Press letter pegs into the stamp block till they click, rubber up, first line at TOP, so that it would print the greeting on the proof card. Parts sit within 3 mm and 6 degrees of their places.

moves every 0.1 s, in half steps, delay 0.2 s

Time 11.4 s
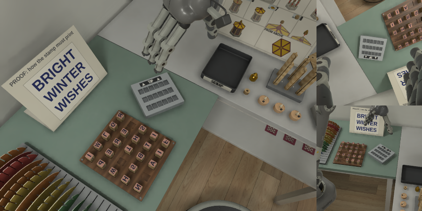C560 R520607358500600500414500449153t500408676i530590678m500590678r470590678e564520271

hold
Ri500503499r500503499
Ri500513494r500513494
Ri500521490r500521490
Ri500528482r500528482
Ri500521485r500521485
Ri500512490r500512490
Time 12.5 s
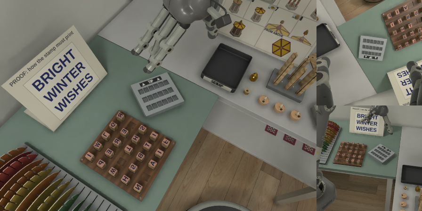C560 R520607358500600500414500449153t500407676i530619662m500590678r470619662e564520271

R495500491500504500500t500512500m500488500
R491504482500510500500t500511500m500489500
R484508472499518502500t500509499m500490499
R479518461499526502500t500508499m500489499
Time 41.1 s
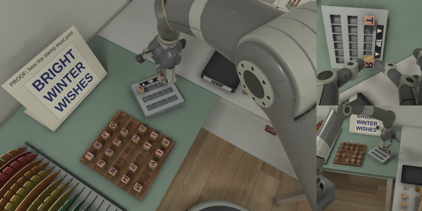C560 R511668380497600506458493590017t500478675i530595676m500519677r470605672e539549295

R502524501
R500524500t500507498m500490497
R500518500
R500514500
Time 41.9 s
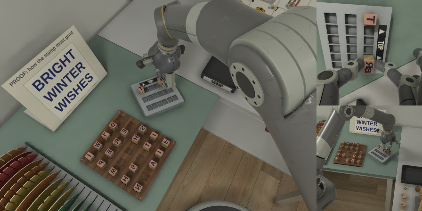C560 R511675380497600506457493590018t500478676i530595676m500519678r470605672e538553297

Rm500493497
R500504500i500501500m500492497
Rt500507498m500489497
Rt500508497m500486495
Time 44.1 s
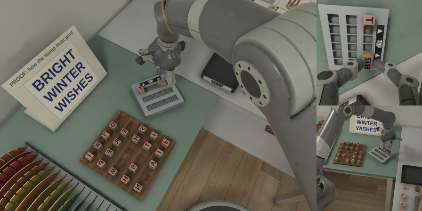C560 R511671380497600506457493590015t500480675i530620661m500518678r470625657e539550296

Rt500504500m500496500
Rt500504500m500496500
Rt500504500m500496500
Rt500504500m500496500
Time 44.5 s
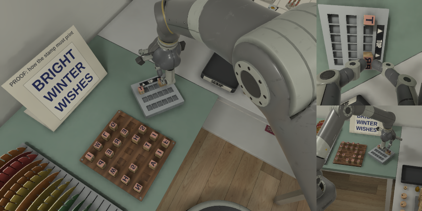C560 R511671380497600506457493590006t500484675i530620661m500513678r470625657e539550296

Rt500504500m500496500
Rt500504500m500495500
Rt500504500
R500504500t500502499m500496498
R500508500t500511495i500502498m500483491r500496503
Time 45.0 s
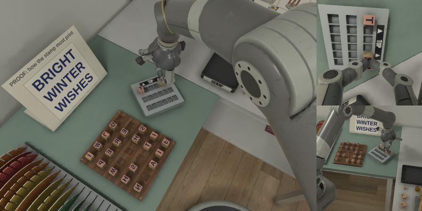C560 R511671380497600506457493590000t500488676i530620661m500509678r470625657e539550296

R500512500t500520490i500499501m500469482r500493506
R500512500t500527485i500495504m500460474r500493506
R500514500t500523488i500494505m500465478r500492506
R500518500t500519490i500494504m500470482r500492506
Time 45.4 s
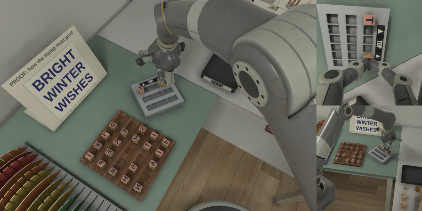C560 R511672380497600506458493590000t500490675i530618663m500507677r470620661e539551296

R500516500t500515493i500496503m500475487r500492506
Rt500512495m500480490r500492505
Rt500508497i500498501m500485494r500496503
Rt500505499i500502498m500491497r500500499
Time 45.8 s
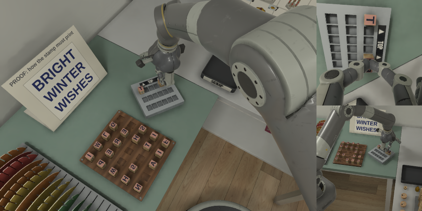C560 R511674380497600506458493590000t500490675i530612667m500507677r470611668e539552297

Rt500503499i500504497m500494498
R500498500t500499500i500508494m500499499r500506496
R498484499t500492500i500509493m500508500r500511492
R491480491500496500500t500487500i500509492m500514500r500512491
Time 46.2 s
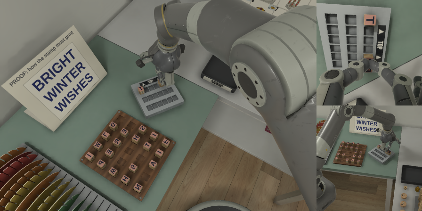C560 R511674380497600506458493590000t500489675i530614666m500507678r470609668e539552297

R482482478500494500500t500487500i500507494m500514500r500511491
R465490454501490498500m500510501
R449496435501486498500
R441498425500482500500r500501499
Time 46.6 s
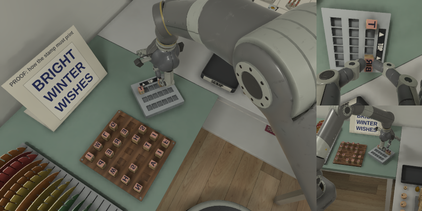C560 R508670377497600506455493589019t500478676i530623658m500520678r470623659e538548293

R441500425500482500500
R441500425498482499500
R438500421498482499500
R440500422500482500500
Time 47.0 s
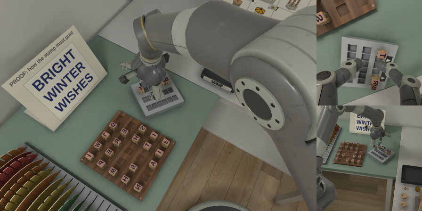C560 R495670361496600506443493582025t500475676i530625657m500522678r470624657e534543284

R440500422500482500500
R439498424500482500500
R439500424498482499500e477494460
R439500424498482499500
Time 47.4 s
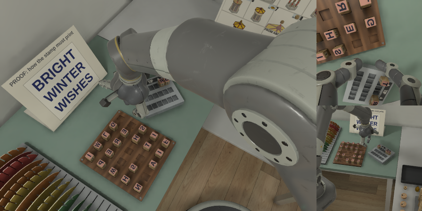C560 R481670343495600506432493573025t500475676i530625657m500522678r470625657e530540275

R441500425500482500500
R441500425499482502500
R440500422499482502500
R441502425500484500500
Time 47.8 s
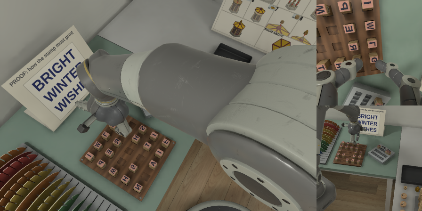C560 R468670326495600505423493563025t500475676i530625657m500522678r470625657e525540267

R445504431500484500500
R460510450500488500500
R477514469500492500500
R489514486
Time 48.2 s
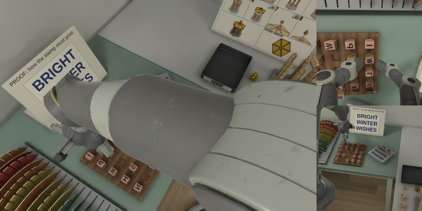C560 R455671310494600504415493553025t500475676i530625657m500523678r470625657e521541261

R497512496
R502508501
hold
hold
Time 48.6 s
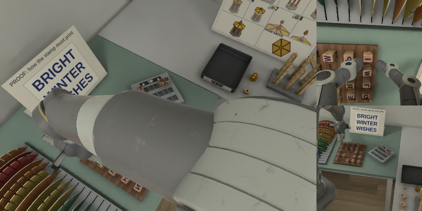C560 R453674308494600504414493551025t500475676i530625657m500523678r470625657e520542261

hold
R500512500
R500524500
R500526500
